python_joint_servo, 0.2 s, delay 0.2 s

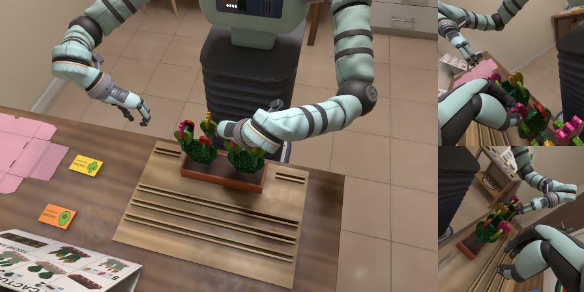R joints 48 51 -23 97 132 -110 -11, 459 -201 289, 0 0 -100, -1 100 0, 21, tips 12 23 104, 18 56 105, 3 56 105. L joints 57 27 -34 83 132 -117 7, 429 43 250, -35 3 -94, 8 100 0, 4, tips 13 -31 104, 17 -48 105, 3 -48 105. Torso joints 321. Base. Camera 899 179 934, -53 -20 -83, -27 96 -6
right.servo_j([0.835, 0.896, -0.402, 1.696, 2.299, -1.919, -0.191])
right.gripper.move(0.021)
right.move_thumb(0.012, 0.023, 0.104)
right.move_index(0.018, 0.056, 0.105)
right.move_middle(0.003, 0.056, 0.105)
left.servo_j([0.989, 0.472, -0.592, 1.448, 2.312, -2.041, 0.121])
left.gripper.move(0.004)
left.move_thumb(0.013, -0.031, 0.104)
left.move_index(0.017, -0.048, 0.105)
left.move_middle(0.003, -0.048, 0.105)
torso.move(0.321)
base.move(0.000, 0.000, 0.000)

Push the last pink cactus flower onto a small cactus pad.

right.move_thumb(0.012, 0.022, 0.104)
left.servo_j([0.992, 0.473, -0.592, 1.446, 2.313, -2.041, 0.122])
left.gripper.move(0.008)
left.move_thumb(0.013, -0.030, 0.104)
left.move_index(0.017, -0.050, 0.105)
left.move_middle(0.003, -0.050, 0.105)
